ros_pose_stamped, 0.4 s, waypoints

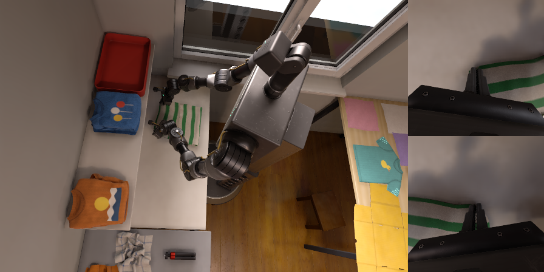R 554 -103 18, 30 21 -93, 58 -81 0, 4. L 491 82 19, 46 -4 -89, -7 -100 1, 3. Base. Camera 172 513 1434, 2 -36 -93, -89 -42 14
right_pose: {position: {x: 0.5541, y: -0.1033, z: 0.0182}, orientation: {x: -0.936, y: -0.299, z: -0.175, w: 0.054}}
right_gripper: {position: 0.0043}
left_pose: {position: {x: 0.4914, y: 0.0815, z: 0.0186}, orientation: {x: 0.971, y: -0.033, z: 0.235, w: 0.013}}
left_gripper: {position: 0.0030}
base: {forward: 0.0000, left: 0.0000, turn_left: 0.000}

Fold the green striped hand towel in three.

right_pose: {position: {x: 0.5482, y: -0.1057, z: 0.0289}, orientation: {x: -0.935, y: -0.298, z: -0.182, w: 0.061}}
right_gripper: {position: 0.0053}
left_pose: {position: {x: 0.4827, y: 0.0809, z: 0.0284}, orientation: {x: 0.970, y: -0.034, z: 0.242, w: 0.008}}
left_gripper: {position: 0.0000}
base: {forward: 0.0001, left: 0.0000, turn_left: 0.000}
